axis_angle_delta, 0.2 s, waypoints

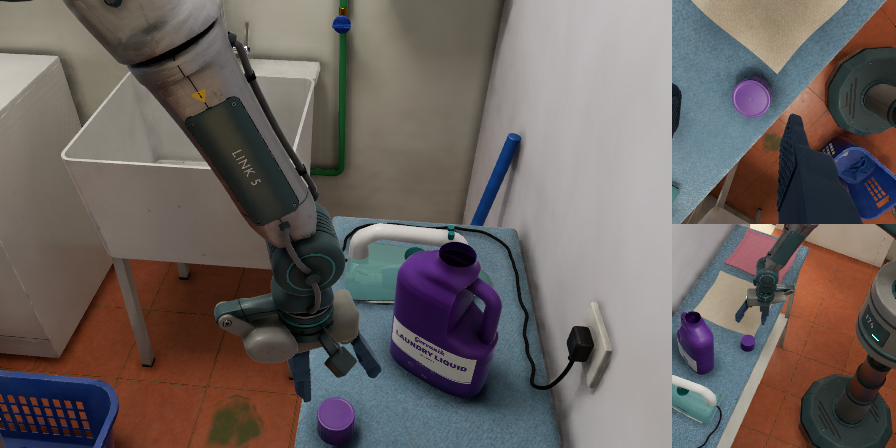R 512 -218 152, 0 1 -100, -93 36 0, 78. Camera 257 -583 808, 48 59 -65, 77 -63 0

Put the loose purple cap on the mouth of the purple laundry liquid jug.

position: -0.1 -0.2 -3.0; rotation: -0.05 -0.06 1.00 5.5
